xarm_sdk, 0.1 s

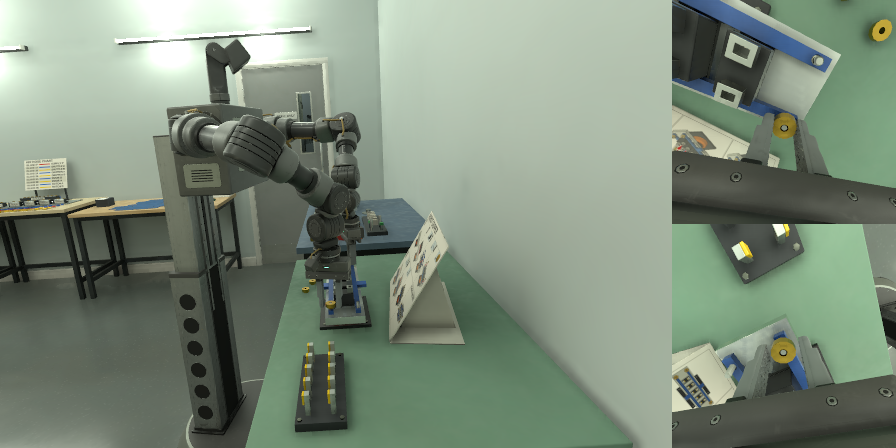R 449 -347 117, -1 0 -100, -100 5 1, 34. L 463 0 116, 1 0 -100, -36 93 0, 24. Base. Camera 645 -1278 552, -17 96 -23, 98 16 -6
right.set_servo_cartesian([448.8, -346.9, 116.6, 179.7, -0.3, -93.1])
right.set_gripper_position(265)
left.set_servo_cartesian([462.6, 0.3, 116.2, -180.0, 0.4, -158.7])
left.set_gripper_position(186)
base.move(0.0, 0.0, 0.0)

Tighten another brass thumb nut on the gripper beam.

right.set_servo_cartesian([448.7, -347.2, 116.9, 179.7, -0.3, -93.2])
right.set_gripper_position(2)
left.set_servo_cartesian([462.5, -0.6, 116.1, -179.9, 0.4, -158.4])
left.set_gripper_position(264)
